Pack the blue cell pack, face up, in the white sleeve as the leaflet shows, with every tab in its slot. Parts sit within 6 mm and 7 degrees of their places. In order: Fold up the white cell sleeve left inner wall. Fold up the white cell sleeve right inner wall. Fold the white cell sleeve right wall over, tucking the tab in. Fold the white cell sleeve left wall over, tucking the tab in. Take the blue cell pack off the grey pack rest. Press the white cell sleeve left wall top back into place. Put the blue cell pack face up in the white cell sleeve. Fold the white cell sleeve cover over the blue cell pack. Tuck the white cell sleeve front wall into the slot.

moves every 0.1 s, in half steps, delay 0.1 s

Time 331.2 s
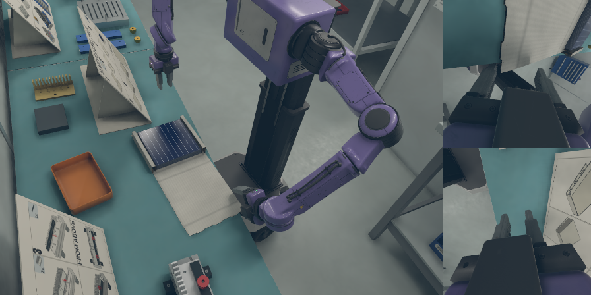C549 R466720517500600499414499449030e466593561 L536739405464571560463430561070e611645404

L498482502
L496476499
L496472499
L494468501
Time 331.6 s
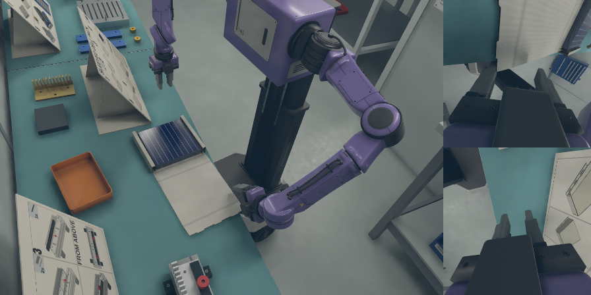C549 R466720517500600499414500449030e466593561 L536737405464571560463430561070e612645405

L492464501
L491462503
L491464503
L493474503
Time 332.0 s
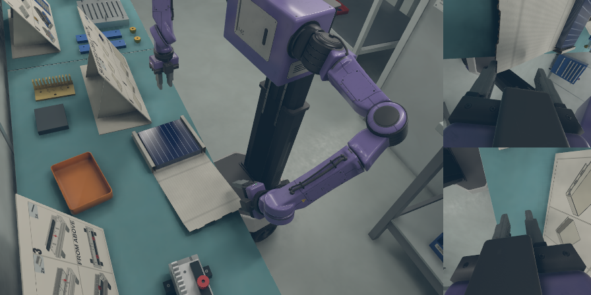C549 R466720517500600499414500449030e466593561 L534731405464571560463430561070e615645406

hold
hold
hold
L500496502
L499492504
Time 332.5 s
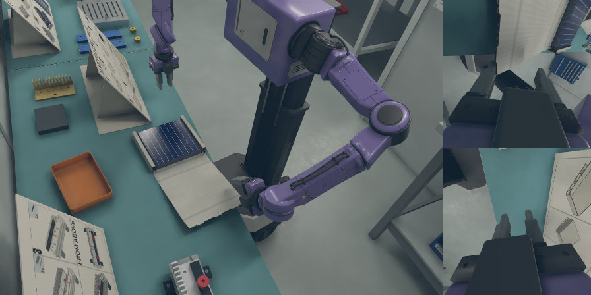C549 R466720517500600499414500449030e466593561 L534728405464571560463430561070e616645407

L499484504
L497478506
L495470507
L494464509
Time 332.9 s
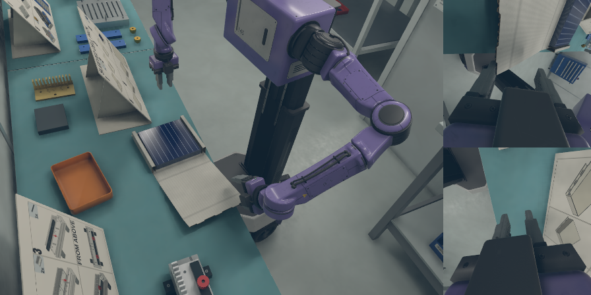C549 R466720517500600499414500449030e466593561 L533725406464571560463430561070e618645408

L492460513
L491456515
L491452517
L491450519502500500503
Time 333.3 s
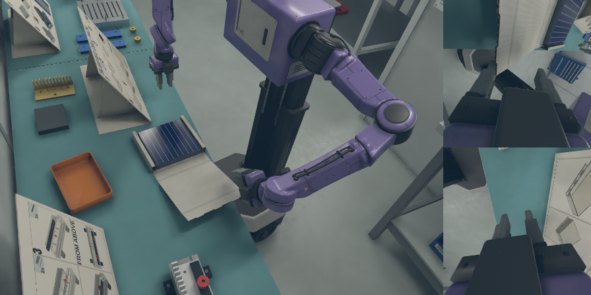C549 R466720517500600499414500449030e466593561 L532718408464572560463430561070e621646409

L488446522
L485446526
L483444529
L482444533
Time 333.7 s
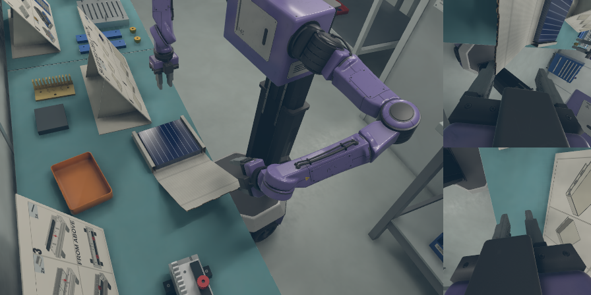C549 R466720517500600499414500449030e466593561 L531710411464571560463430561074e623646410

L479444535
L479446539
L476448540
L474450542500500500503
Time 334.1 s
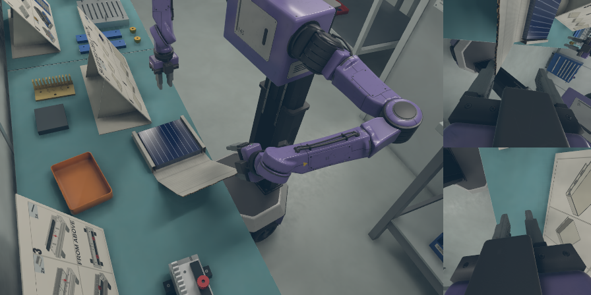C549 R466720517500600499414500449030e466593561 L527701417464571560463430561074e624646411

L471454546
L467458547
L459462547
L453464544
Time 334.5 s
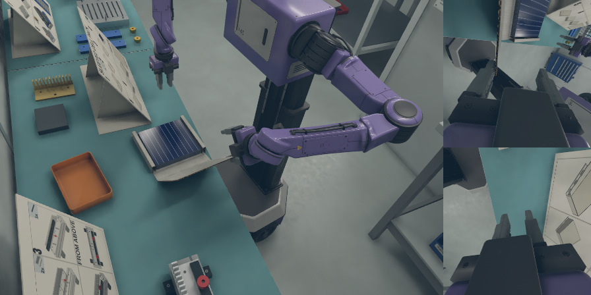C549 R466720517500600499414499449030e466593561 L522692425464572560463430561077e622644409

L449470544
L449474544
L450478542
L452482540502500502503
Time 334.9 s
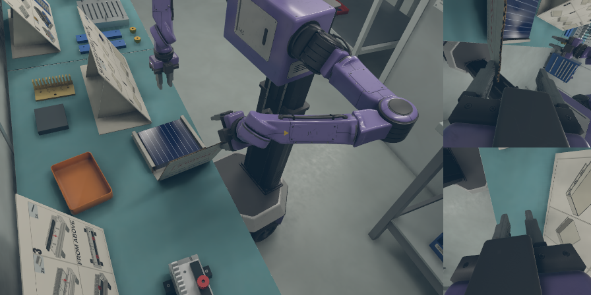C549 R466720517500600499414499449030e466593561 L514687431465572560463430561077e617641407

L455486537
L457492535
L459494533e457484488
L464496532e463492489
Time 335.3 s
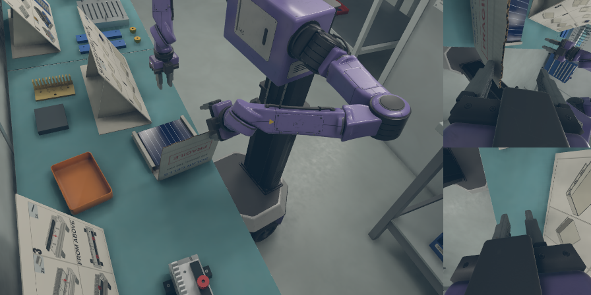C549 R466720517500600499414499449030e466593561 L506685438464571561463430561080e609637404

L466496528
L471498527500500500500
L474500522
L478500520
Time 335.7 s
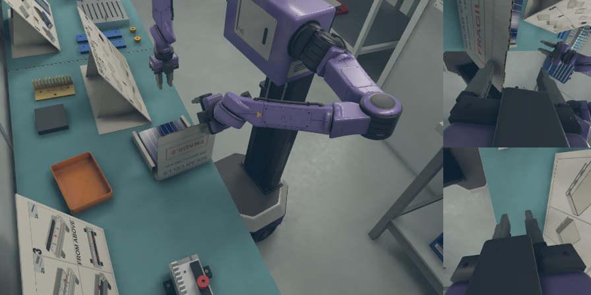C549 R466720517500600499414500449030e466593561 L500684443465571561463430561080e602635402

L483500515
L486500512
hold
hold
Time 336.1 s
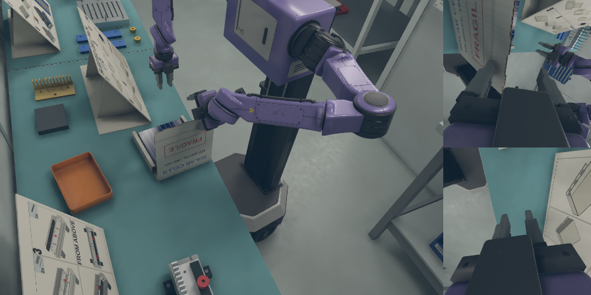C549 R466720517500600499414499449030e466593561 L497684446465571561463430561080e598633401

hold
L500500502
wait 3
L498502502496500499500
L497506504492500497495
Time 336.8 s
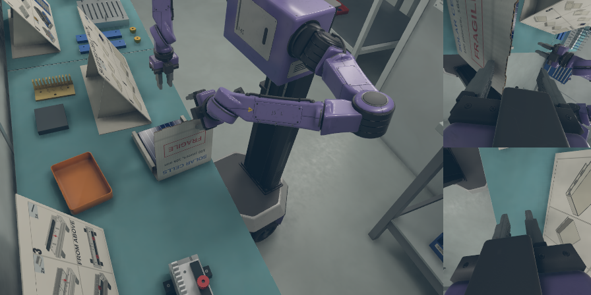C549 R466720517500600499414500449030e466593561 L496684446465571560463430561080e598633401

L495508503485500491500
L496510501482500489493
L494510499476500486500
L496512497472500485490
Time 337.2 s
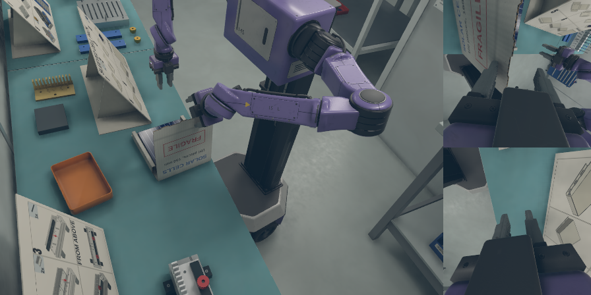C549 R466720517500600499414499449030e466593561 L496685446468577555460436566068e595631401

L497512495467500482500
L499514494465500479489
L497514491463500479500
L498514487463500479488
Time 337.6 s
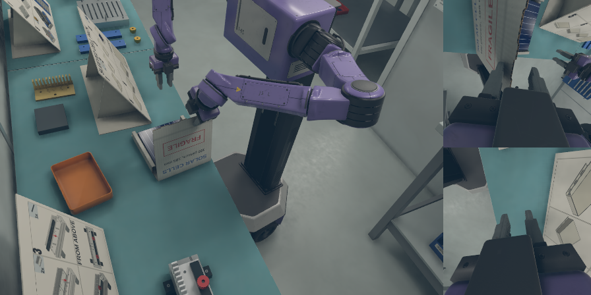C549 R466720517500600499414499449030e466593561 L495687445476588541455453576047e588625402

L499512486461500479500
L501510484463500479489
L501508484465500479500
L502506486467500482492e449464525
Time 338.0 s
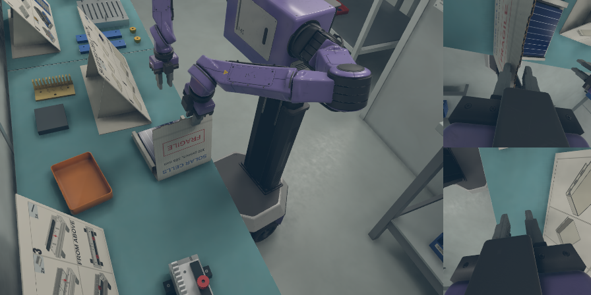C549 R466720517500600499414499449030e466593561 L495690443489597520450477583024e578616405

L502504488470500484500
L502502488474500485496
L502500490480500488500
L501500492485500491496
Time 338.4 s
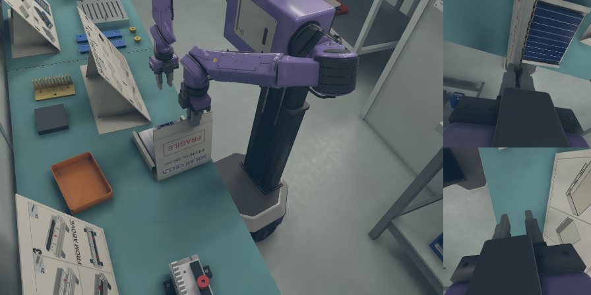C549 R466720517500600499414499449030e466593561 L496690441499600502448498586012e570611409

L503500494491500494500
L503500492494500497494
L503500494
L503500494
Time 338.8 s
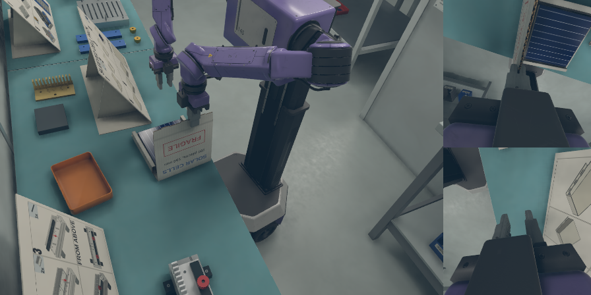C549 R466720517500600499414499449030e466593561 L496690439503600495449506586002e567608411

hold
hold
hold
L497500506498500500500
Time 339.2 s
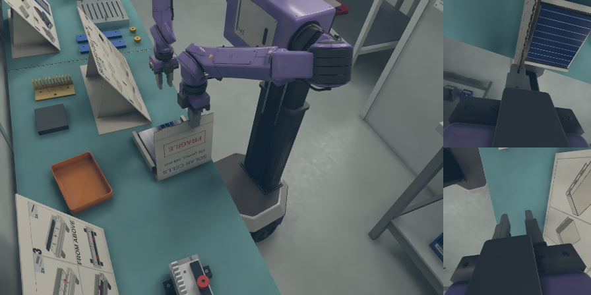C549 R466720517500600499414499449030e466593561 L496690439504600495449506586002e567608411

L494498511494500497500
L488498520491500494500
L485496526487500494500
L482496533485500491500e447480537
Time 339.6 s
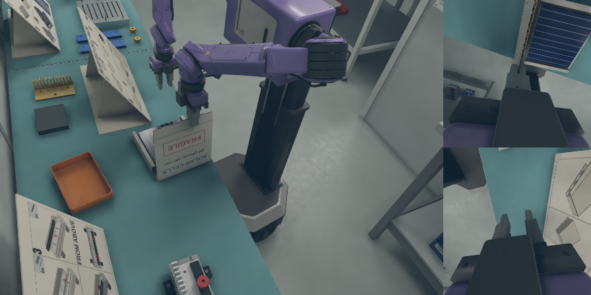C549 R466720517500600499414500449030e466593561 L495690440506599491449511585002e564606412

L479496539481500491500e439480544
L476498542479500490500
L474498544480500488500
L474500544479500490500
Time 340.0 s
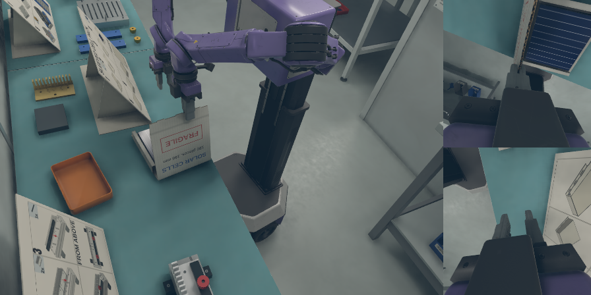C549 R466720517500600499414499449030e466593561 L491690447513597479450525583002e550602423

L474500542481500491500
L477502538481500491500
L480504533485500491500
L483504527487502494500
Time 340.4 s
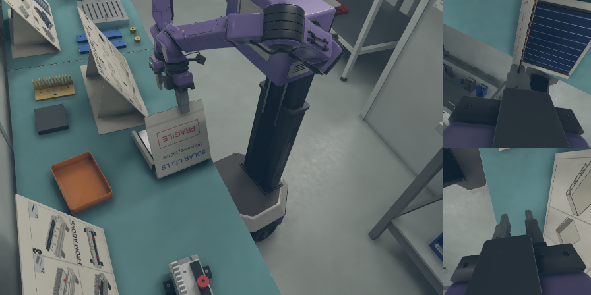C549 R466720517500600499414499449030e466593561 L487691454520593468452538579002e540600434

L486502520491502496500e475506528
L492500513
hold
hold
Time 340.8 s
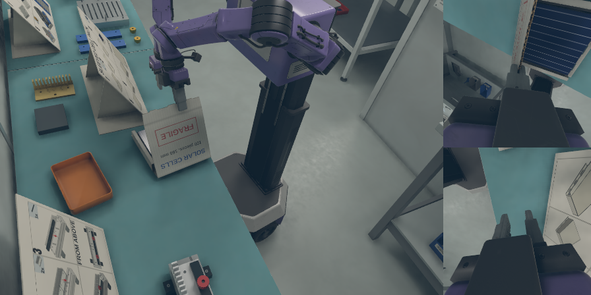C549 R466720517500600499414500449030e466593561 L486692457522591464453542578002e536601438

hold
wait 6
L498500502
L498502500498500500500
L498506500
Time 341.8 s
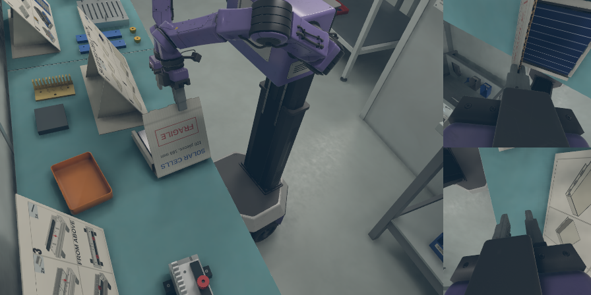C549 R466720517500600499414500449030e466593561 L486692457522591464453542578002e536601438

L498508500496500499500
L498512502496502499500
L498512502494502499500
L498510502
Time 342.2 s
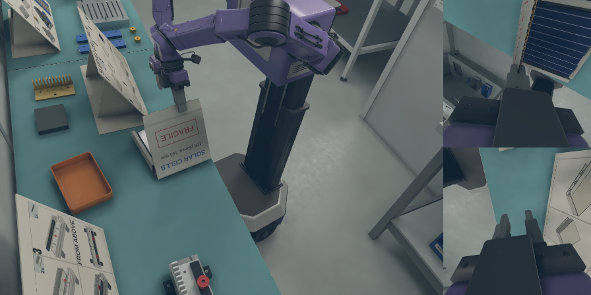C549 R466720517500600499414499449030e466593561 L486694456523590462454544577002e535602439

L497506504496502499500
hold
hold
hold
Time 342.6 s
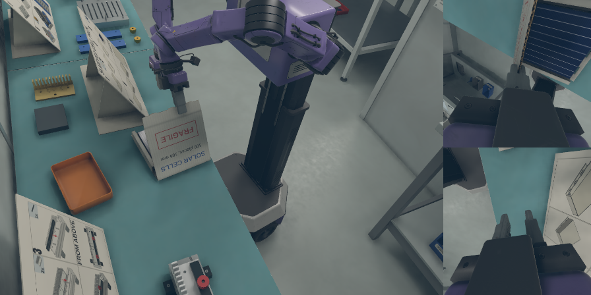C549 R466720517500600499414500449030e466593561 L486695457524588460455547576002e533603441

L500500500
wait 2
L501498496504500503500
L504494491505500505500
L509490483509500506500
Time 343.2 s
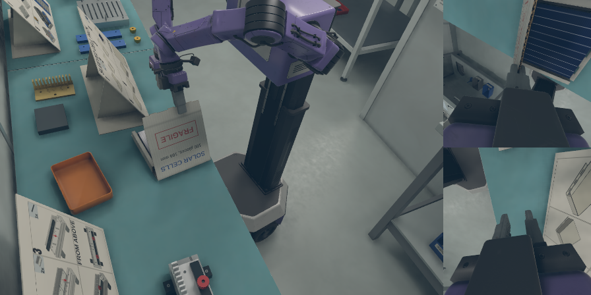C549 R466720517500600499414499449030e466593561 L486695456524589462454545577002e534603440

R500500498500500500503 L512486476513500508500
R502500488 L516486470516500511500e549496440
R502500476 L518484467520500512500
R502498464 L521484463522500514500
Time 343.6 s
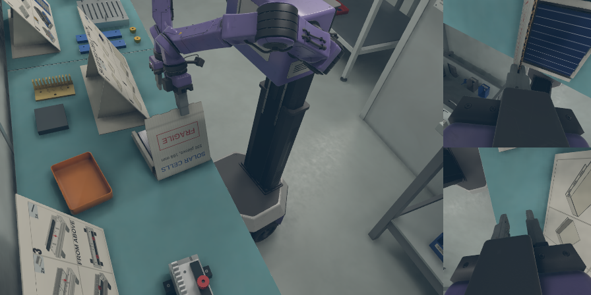C549 R466720515500600499414500449033e466594560 L489693452518594470452535580002e542602430

R500498453500500500504 L522484459524500514500
R504500446 L524486456526500515500
R505502440500500500503 L526488456526500515500e588524427
R508502434 L527490454526500515500e592532431
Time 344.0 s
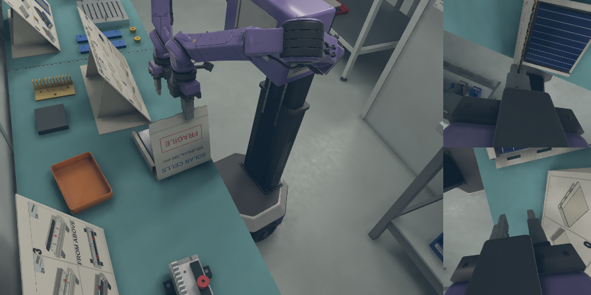C549 R467720508500600499414500449040e466595557 L492691446511598482450521584002e552602421

R509502428500500500504 L525492454526500515500e590538439
R512500425 L524496456524500512500e585538448
R513500425500500500504 L522498459522500512500e579540457
R518500424 L519500463521500510500
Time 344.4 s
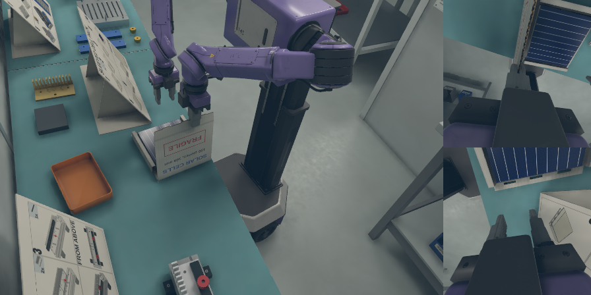C549 R468720496500600500414500449048e466599549 L497690438502600497449503586002e568608410

R520502424498500500504 L518500469517500509500
R524502423 L513500474513500506500
R528504422498500500503 L509500481509500504500
R533508421 L506500491506500503500
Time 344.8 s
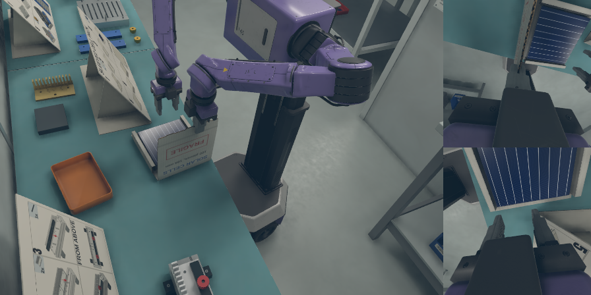C549 R473721481500600500414500449055e469604538 L500690432495600507449492586002e580615405

R537512419500498500503
R536518423e520540445
R535522429e519542449
R526526444498500502500e516540458
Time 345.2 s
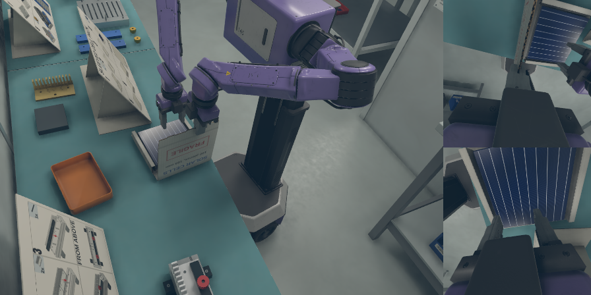C549 R478723469500600500414500449058e472609530 L500690432495600508449490586002e581615405

R520530459e514536466
R512534476
R508536487498500500503
R505538493
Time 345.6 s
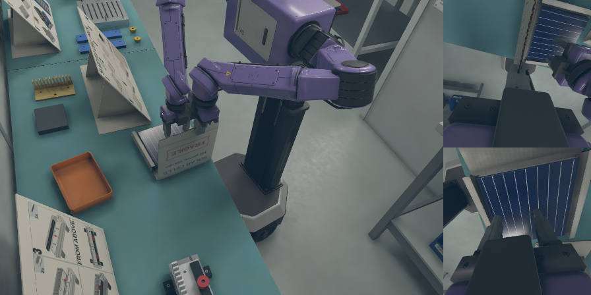C549 R482729462500600500414500449059e475615524 L500690432495600508449490586002e581615405

R503536496
R502528500
R500518502
R502512502
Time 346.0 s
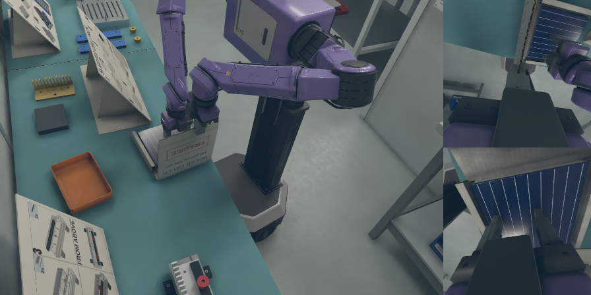C549 R482734461500600499414500449061e475620521 L500690432495600508449490586002e581615405

R500508500
R500508500
R500510500
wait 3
L499496504500500498500
L497494506498500498500
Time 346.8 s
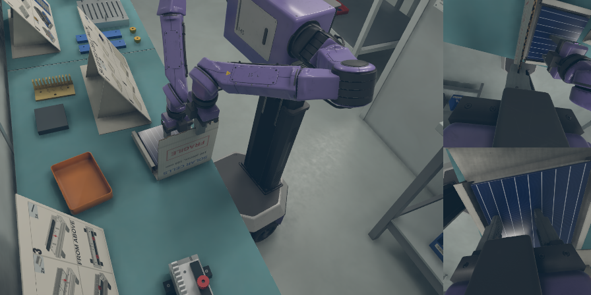C549 R482735461500600499414500449061e476621521 L500690432495600508449490586002e581615405

L496492509496500497500
L494490511494500497500
L494488511
L494488511496500497500
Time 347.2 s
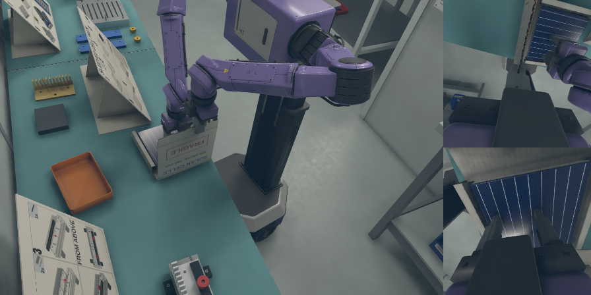C549 R482735461500600499414500449061e476620521 L500690433496600506449493586002e579614406

L494488511496500497500
L494486511494500497500
L494480511494500497500
L494480511496500497500
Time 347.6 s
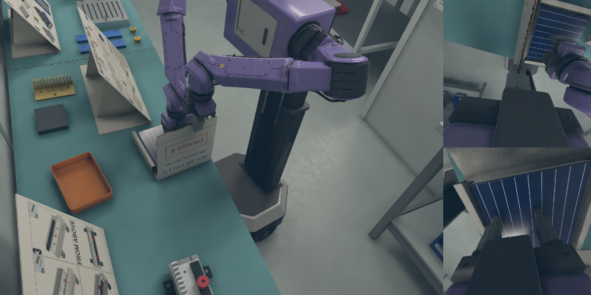C549 R482735461500600499414500449061e476620521 L499689435498600503449496586002e576612407

L494482511496500497500
L494484511496500497500
L494486511496500497500
L494486511496500497500
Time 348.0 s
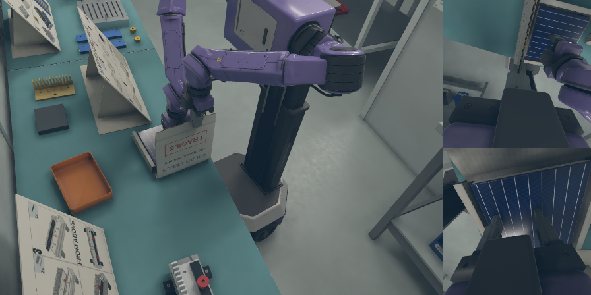C549 R482735461500600499414500449061e476620521 L498688436499600500449499586002e573609409

L496486511496500497500
L497486508e489498504
hold
R500512502
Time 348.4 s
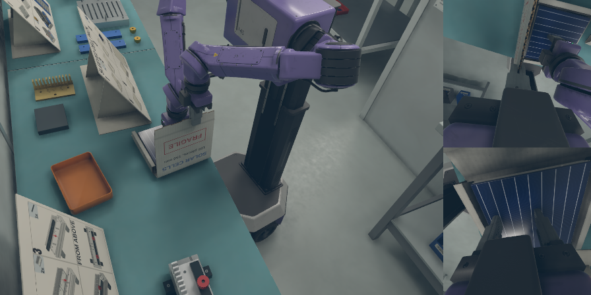C549 R482735461500600499414500449061e476620521 L497687438501600498449502586002e571608410

hold
hold
hold
hold
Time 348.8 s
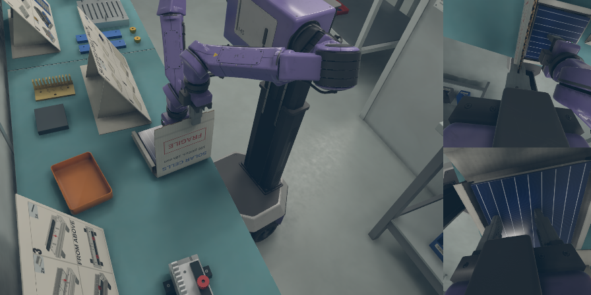C549 R482735461500600499414500449061e476620521 L497687438501600498449502586002e571609409

L497488504
L497484504
L497482506
L497480508
L497482508502500500500
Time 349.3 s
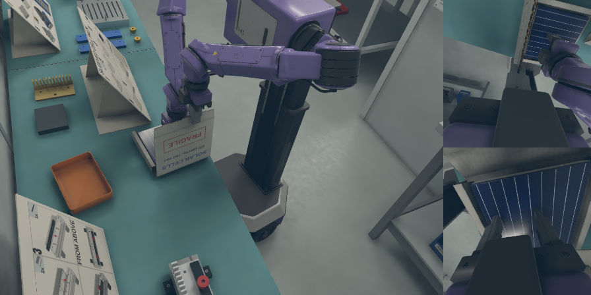C549 R482735461500600499414500449061e475620521 L496686439501600498449502586002e571608410

L497482508
L497482508
L494482509
L494482509502500500500
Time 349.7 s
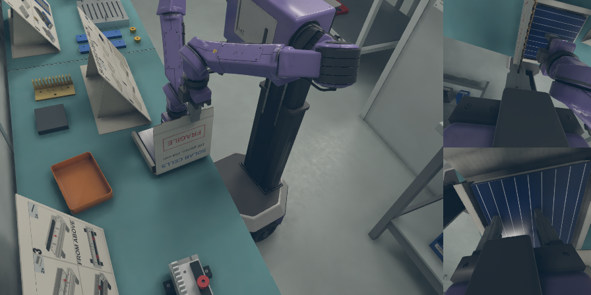C549 R482735461500600499414500449061e475620521 L496685440501600499449501586002e570607410

L494482509
L495484507
hold
hold
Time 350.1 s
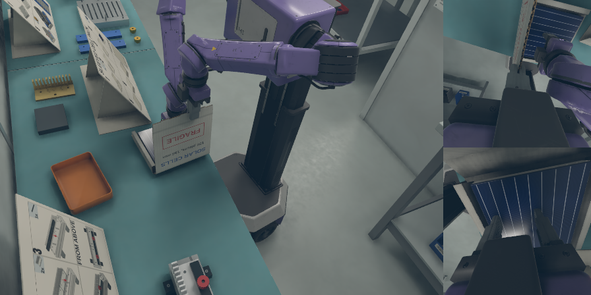C549 R482735461500600499414500449061e475620521 L495684441500600499449501586002e570607411

hold
hold
hold
L503490496
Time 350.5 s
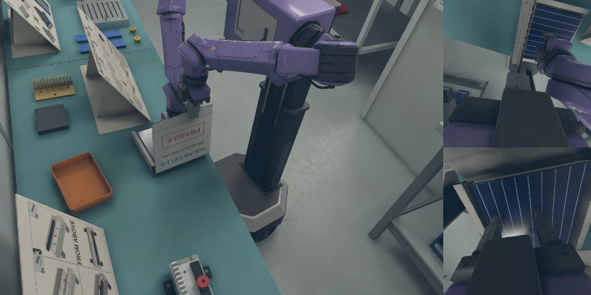C549 R482735461500600499414500449061e475620521 L495684441500600499449501586002e569607411

R502512502 L506494491
R499504504500500500500 L506496489
R499496506496500497500 L506506489500500500515
R496488509492500497500 L505506493500500500510
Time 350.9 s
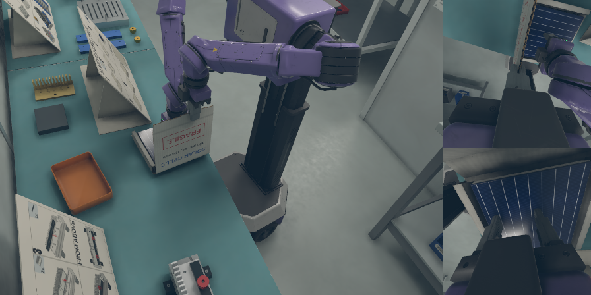C549 R482735461500600499414500449061e475620521 L496684440500600500449500586002e571607410

R492482513489500494500 L505508497500500498515
R489482518485500491500 L505506497502500498500
R488486520482500489500 L505502493504500501527
R488490524480500488500 L506500487506500503500
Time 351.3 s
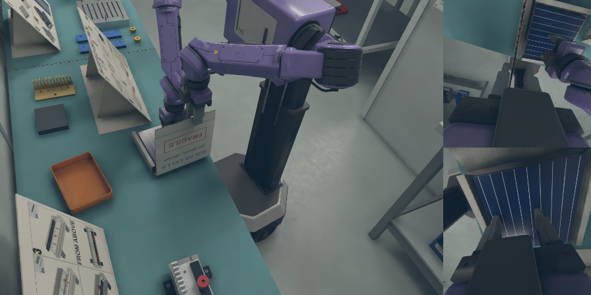C549 R480732464505599490414499449061e470616527 L497685438500600501449499586044e572608409

R487492526480500488500 L509500485507500505512
R484494530480500488500 L511500484509500506500
R482494531480500488500 L511500484509500506500
R483496529480500488500 L506500489508500503500
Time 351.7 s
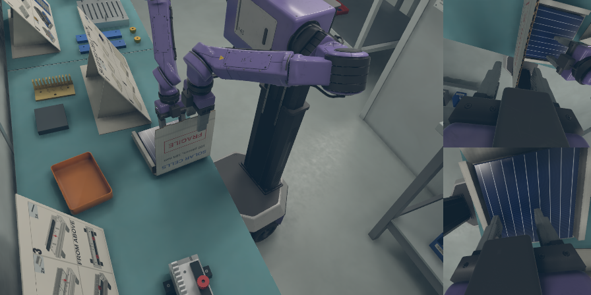C549 R478731468511597480414499449061e465615534 L498685436497600505449494586056e576610408

R485498528480500488500 L503500494
R487504526482500489500
R488508524483500491500
R491512519487500492500
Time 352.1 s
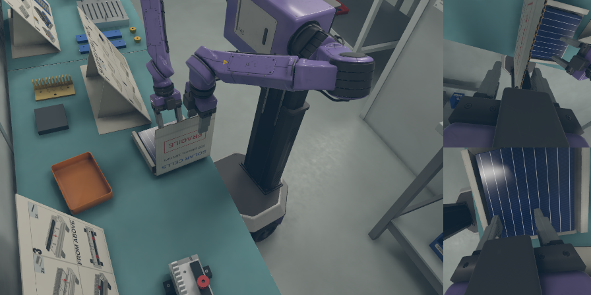C549 R475731473519593467414499449061e456617547 L499685435496600507449492586056e579612407

R491514515489500494500
R495514507
R497512504
R500510502
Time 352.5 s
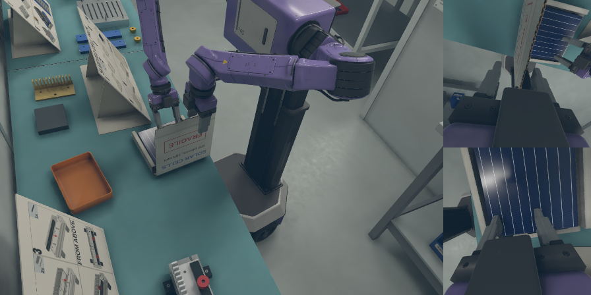C549 R474733475521590463414499449061e453621551 L499685435496600507449492586056e579612407

R500508502
R500510502
R500512502
hold
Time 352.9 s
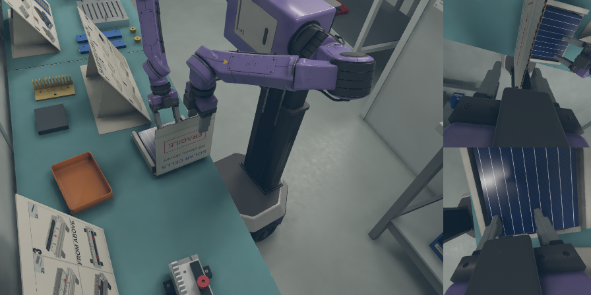C549 R474733475521590463414499449061e453621551 L499685435496600507449492586056e579611407

R500512502500500500500 L498500500
hold
hold
hold
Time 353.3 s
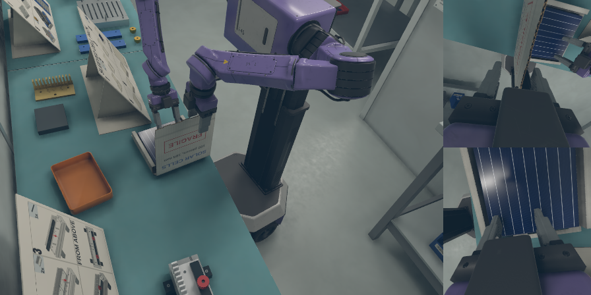C549 R474733475522590462414500449061e453622552 L499685435496600507449492586056e579612407

hold
hold
L496500497
L494500497
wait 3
